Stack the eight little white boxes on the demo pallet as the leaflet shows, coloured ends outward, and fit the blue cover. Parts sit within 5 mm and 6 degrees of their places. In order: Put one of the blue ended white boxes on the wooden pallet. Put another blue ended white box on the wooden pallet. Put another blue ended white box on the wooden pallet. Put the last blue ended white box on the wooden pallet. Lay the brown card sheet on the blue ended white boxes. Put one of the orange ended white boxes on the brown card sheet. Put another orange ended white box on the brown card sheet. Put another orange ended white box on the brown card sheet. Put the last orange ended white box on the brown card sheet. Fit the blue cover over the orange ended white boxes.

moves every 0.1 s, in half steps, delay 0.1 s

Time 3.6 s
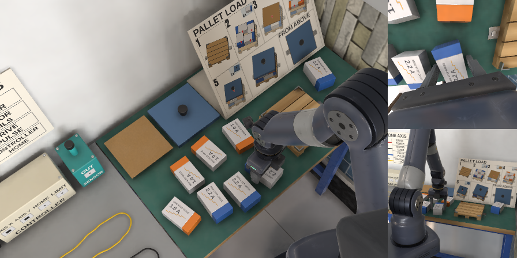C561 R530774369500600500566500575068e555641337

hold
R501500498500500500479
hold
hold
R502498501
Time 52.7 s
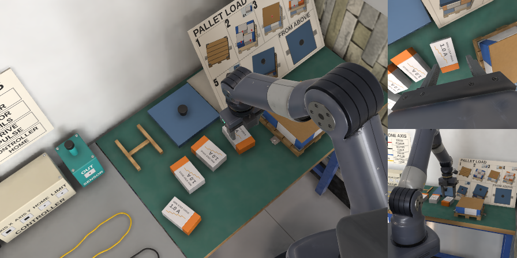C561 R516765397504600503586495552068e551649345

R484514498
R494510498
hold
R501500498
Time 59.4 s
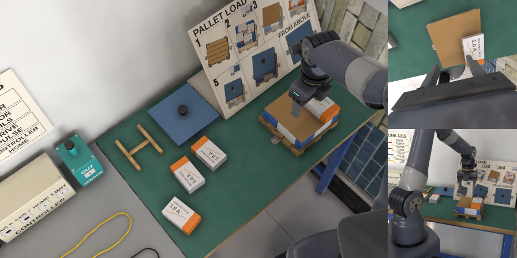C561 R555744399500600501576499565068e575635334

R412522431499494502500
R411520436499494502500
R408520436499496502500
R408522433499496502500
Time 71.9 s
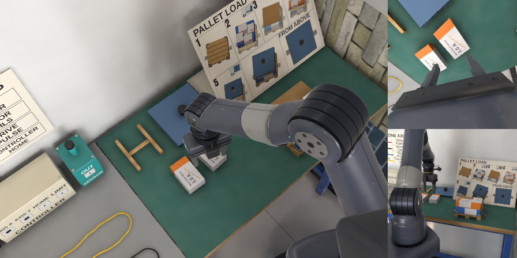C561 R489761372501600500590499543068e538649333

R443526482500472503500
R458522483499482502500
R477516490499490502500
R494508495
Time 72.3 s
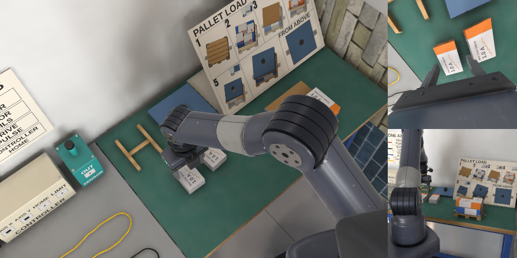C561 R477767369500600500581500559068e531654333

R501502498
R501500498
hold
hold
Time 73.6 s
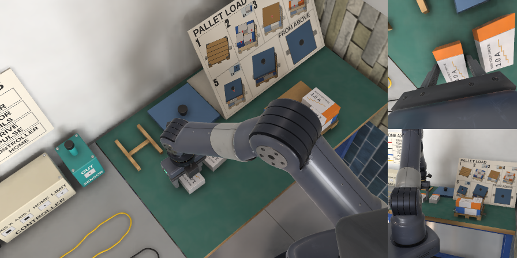C561 R477776368500600500580500559068e528658335

hold
R501498498
hold
hold
hold
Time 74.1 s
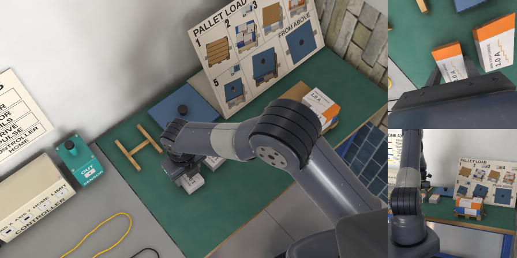C561 R477776368500600500580500559053e528658335

R501498498500500500490
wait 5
R504470501
R512440507
R542432521
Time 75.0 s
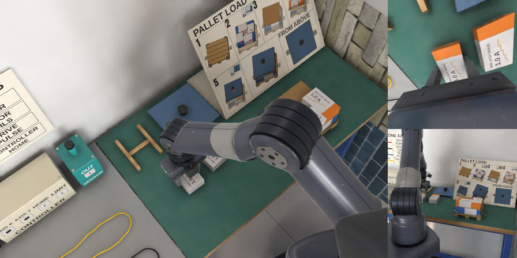C561 R477772368500600500580500560053e531655334

R571442538
R590454547
R596468549
R596476552501498498500
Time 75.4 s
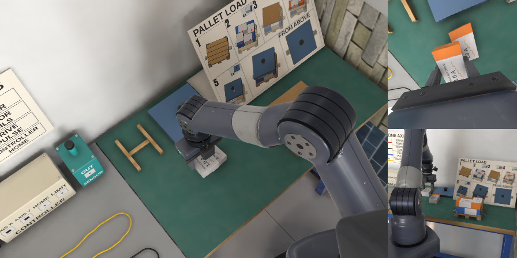C561 R492761377499600500580501559053e544646335

R592478554
R590478560
R592478561498498499500
R594478558
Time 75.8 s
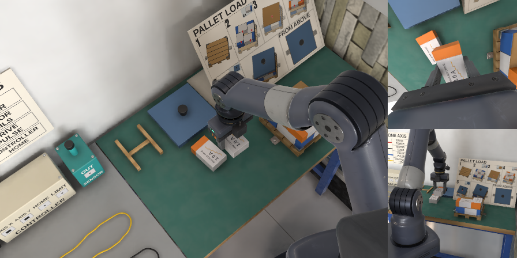C561 R510757387500600500580500560053e552644338

R593478552
R596478555
R596478555501498498500
R584482545
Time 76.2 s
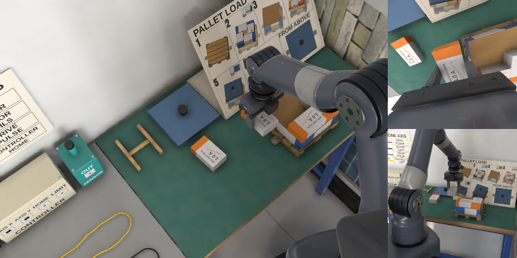C561 R530752400500600499579501561053e562642342

R563488532
R535494516
R514498505
R504498501
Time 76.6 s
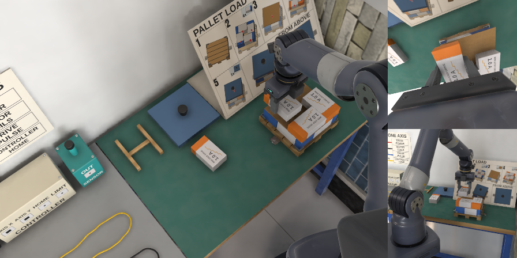C561 R544750408500600499579500562053e568641344

hold
hold
hold
R502506497
R504516495
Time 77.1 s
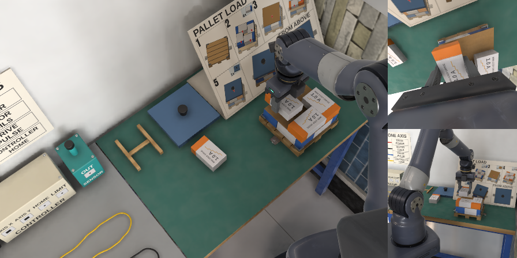C561 R544750408501600499579500562053e568641344

R504524495
R504526495
R504524495
R504522495
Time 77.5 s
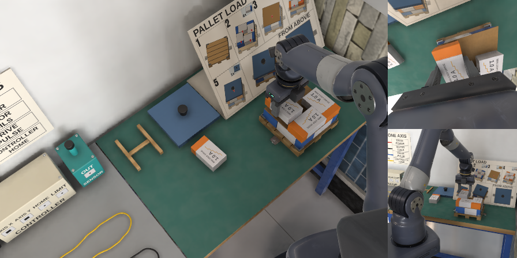C561 R545755407501600499579500562053e568643346

R502518497
R501512498
R501506498
R501502498
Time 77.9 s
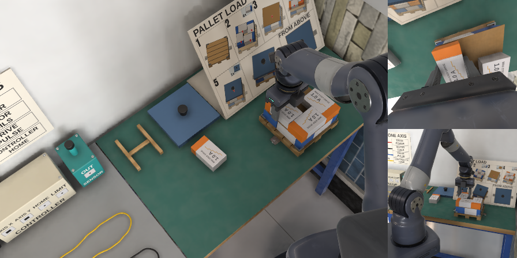C561 R545759407501600499579500562053e567644348

hold
R501500498498500499500
hold
hold
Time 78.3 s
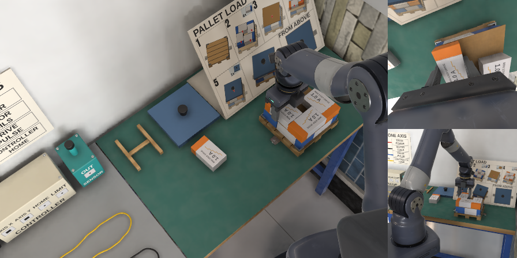C561 R545759407501600499579500562053e567644348

R501500498500500500515
hold
hold
hold
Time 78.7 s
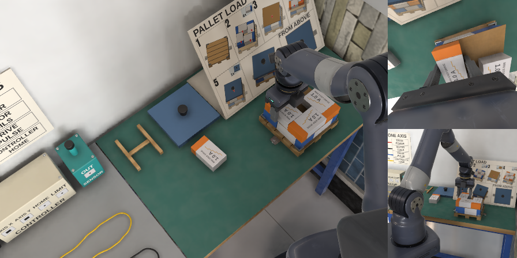C561 R545759407500600499579500562063e567644348

R503494500
R503472500
R498446496
R480430483500498500500
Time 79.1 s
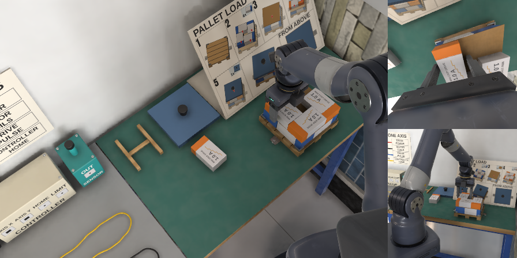C561 R545755407501600499579500562068e568642345

R458432469500496500500
R434468461500496500500
R418512456500496500500
R412538454500496500500
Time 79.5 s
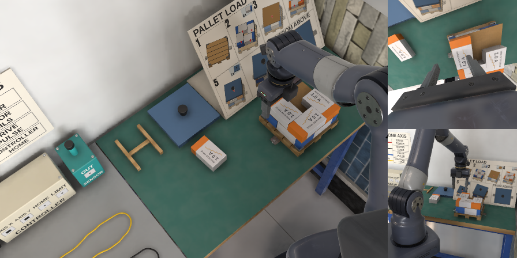C561 R534746400501600499577500564068e564640338

R416542452502496501500
R418544449500496503500
R417544448500496503500
R416544449500496503500
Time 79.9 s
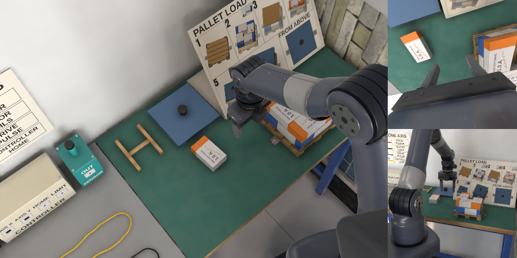C561 R517754391501600500575500566068e556642338

R418542453500496503500
R432540461
R452534471500498500500
R476520485
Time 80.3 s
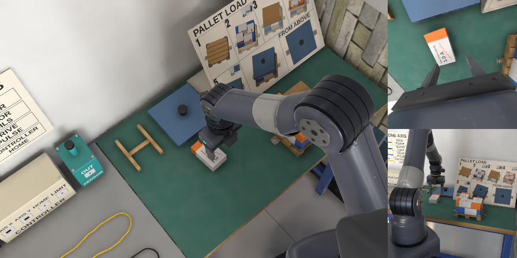C561 R498765380500600500574500568068e542649338

R495510494
hold
hold
hold
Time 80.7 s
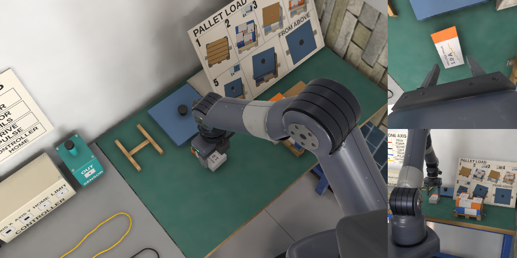C561 R497767379500600500573500568068e541649338

hold
hold
hold
R503498500
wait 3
R500518500
R499538502
R500542500
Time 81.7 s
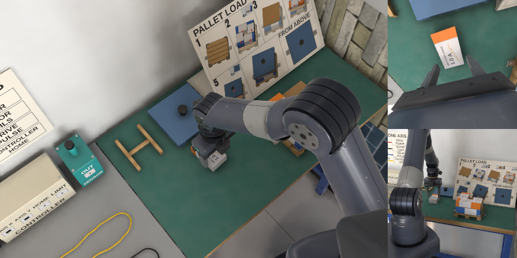C561 R496770379500600500573500568068e540652340

R502530501
R503516500
hold
hold
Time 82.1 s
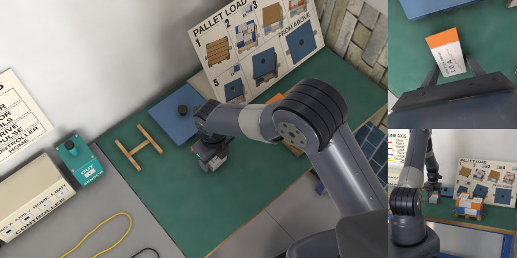C561 R496776380500600500573500568068e538654342

R502498497500500500479
hold
hold
hold
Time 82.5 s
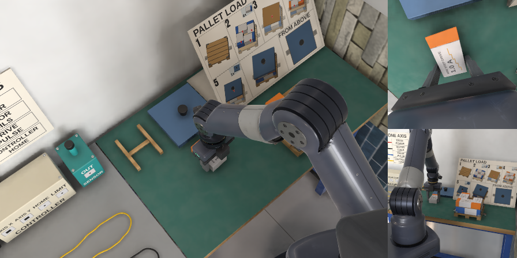C561 R496776379500600500573500568054e538654342

hold
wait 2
R502498501502500501490
hold
hold
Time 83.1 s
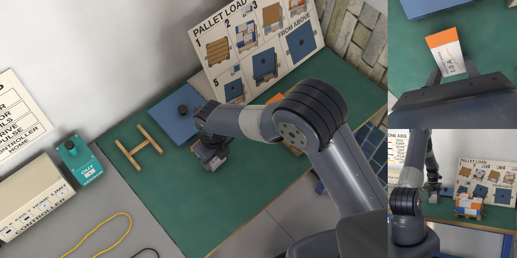C561 R496776380500600501573500568053e538654341

hold
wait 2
R503470500
R503442500500502500500
R509430504499514502500
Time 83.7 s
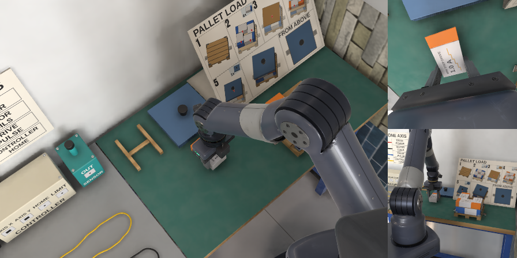C561 R496770380500600501574500568053e540651339

R516434509499528502500
R525442516500536500500
R536452522498538499500
R542464527498538499500
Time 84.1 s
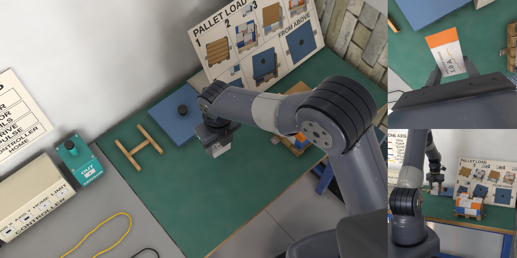C561 R500758382500600500586500551053e546646337

R544470531500538500500
R545478534500538500500
R549482534500538500500
R549486534501538498500
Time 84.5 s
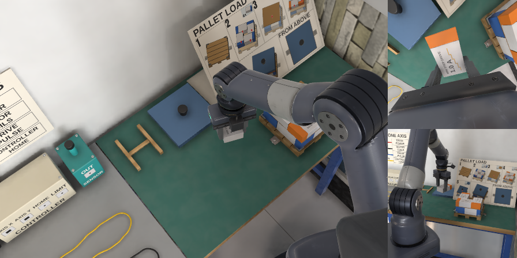C561 R511752391500600499598501520053e554643338

R550486533501538498500
R552484534500538500500
R552484534500538500500
R552484531500536500500
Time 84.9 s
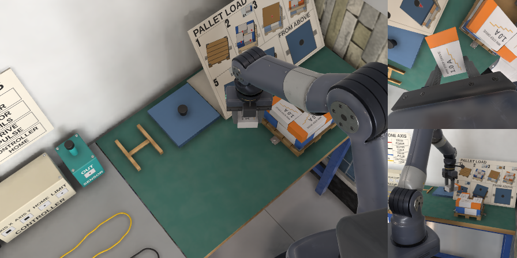C561 R522749398500600499600500491053e559642340

R550484530500536500500
R550484530500538500500
R552484531500538500500
R552484531501538498500
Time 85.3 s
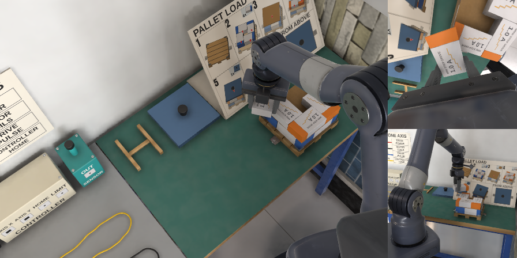C561 R533746405499600499593500463053e564641342

R549486532501538498500
R545488534500538500500
R544492535500538500500
R544496531500538500500
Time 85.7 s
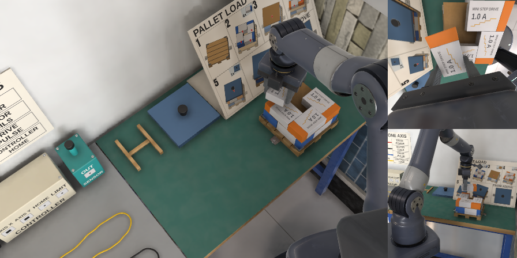C561 R542744413499600499579500438053e568642345

R546502529500536500500
R539514524500528500500
R528524519501520498500
R516520509503510500500
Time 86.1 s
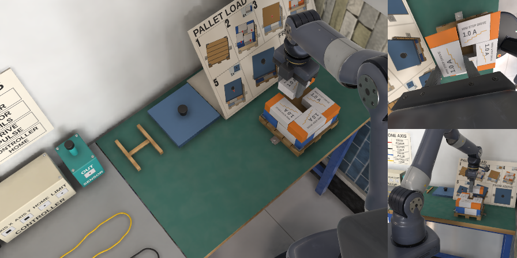C561 R550747418499600499563499422053e571644349

R506512502
R503504500500500500500
hold
R501498498
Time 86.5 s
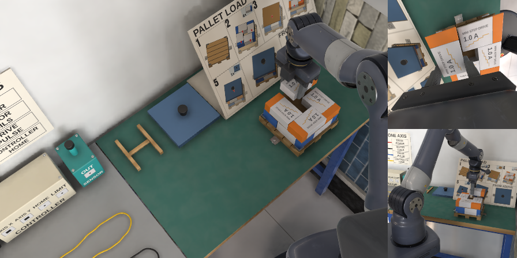C561 R551749419499600499562500422053e571645350

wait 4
R500498497
hold
hold
hold
R503506500
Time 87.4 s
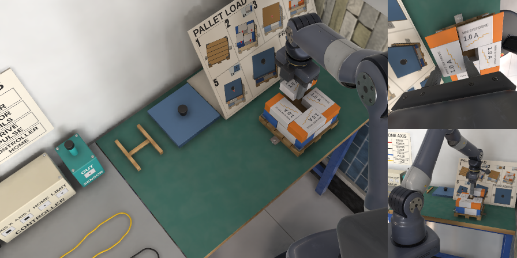C561 R551749419499600499562500422053e571645350

R504516498
R502526497
R501528496
R499526494
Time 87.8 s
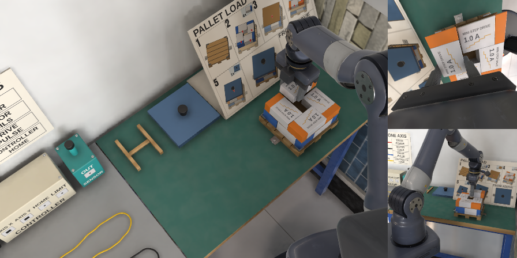C561 R551753419499600499562500422053e570647352

R500520493
R502516494
R502510497
R501506498
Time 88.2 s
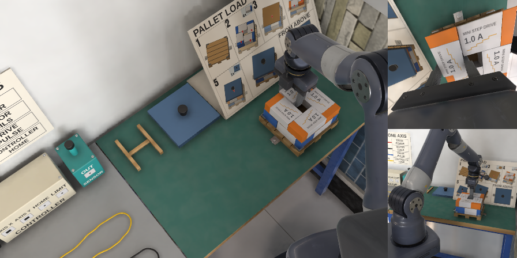C561 R551758418499600499562500422053e570648354

R500504500
hold
hold
hold
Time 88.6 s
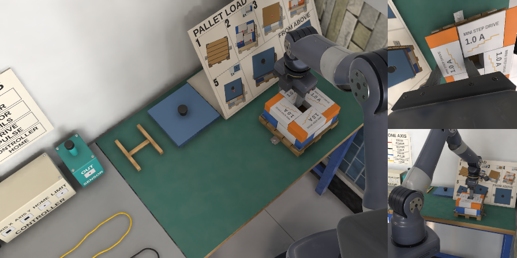C561 R551759418500600499562500422053e570648354

R501500498499500502515
hold
hold
hold
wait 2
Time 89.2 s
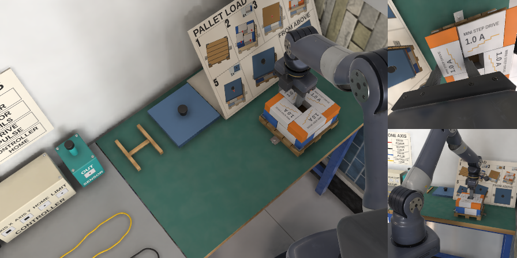C561 R551759418499600499562500421054e570648354

R501498498
hold
R501484498
R502460497
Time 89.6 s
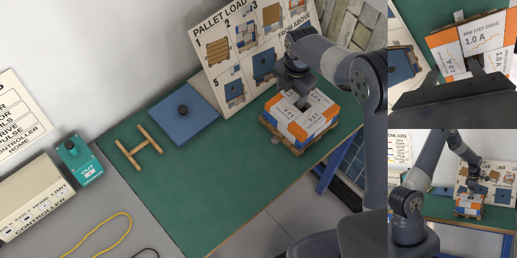C561 R551759418499600499562500422068e570648354

R495434496
R481416496
R457424490501500498480
R429446484
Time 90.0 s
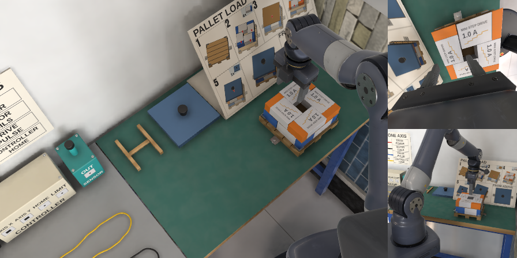C561 R549746417499600499562500422068e570644349

R410472480500500500500
R404490478
R403498480
R402502484
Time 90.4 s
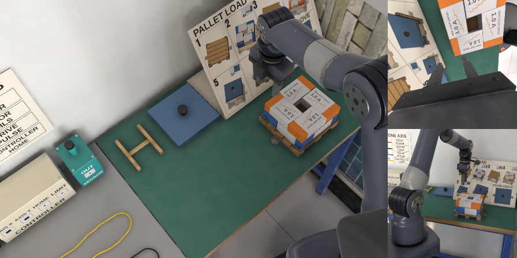C561 R531739414500600500562500422048e563643345

R401508488
R400516493
R401526498
R402536504502500501500
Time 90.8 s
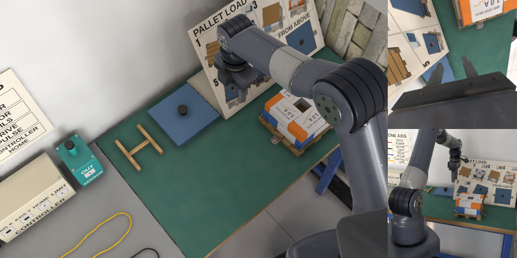C561 R509741411500600499562500421048e552649347

R407546510
R413554520
R421556526
R429554524
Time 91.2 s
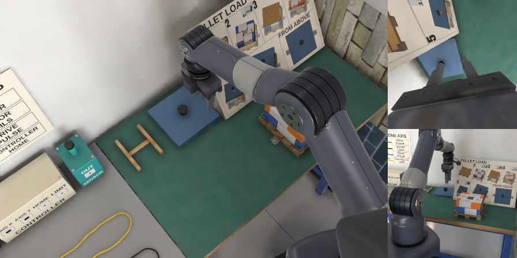C561 R488751414500600500562500421048e539662353

R446548519
R462540511
R478526506
R492514504
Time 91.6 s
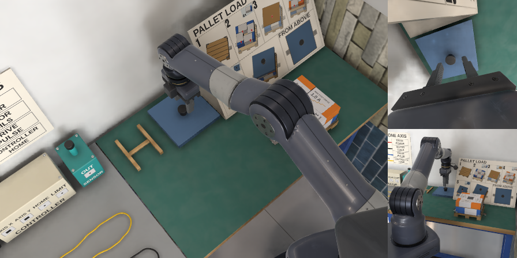C561 R474762418500600500562500421048e529680359

R500504500
R503500500
hold
hold
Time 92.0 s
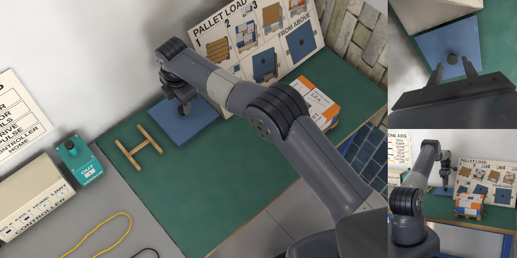C561 R474764419500600500562500421048e529680359

hold
R501518498
R501538496
R502540497
R504530498
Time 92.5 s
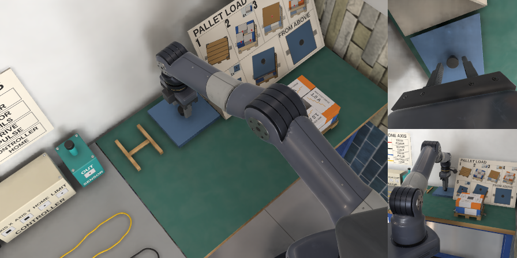C561 R473770419500600500562500421048e528683360

R504516498
hold
hold
R501496498501500498472
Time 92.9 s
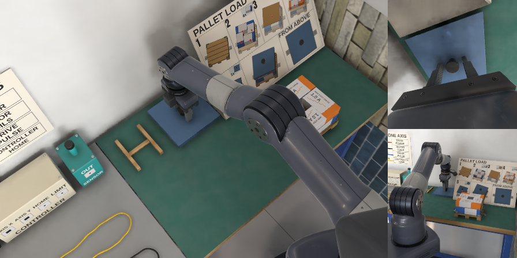C561 R474773418500600500562500421048e528684360

hold
hold
hold
hold
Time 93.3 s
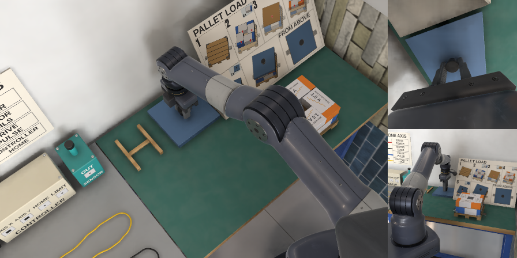C561 R474772418500600500562500421029e528684360

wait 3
R504472495
R507446490
R519438474
R533446460
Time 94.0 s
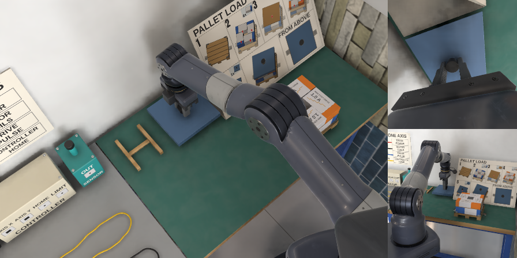C561 R474765417500600500562500421029e530677358

R540454447
R540462443
R542468441
R546468439
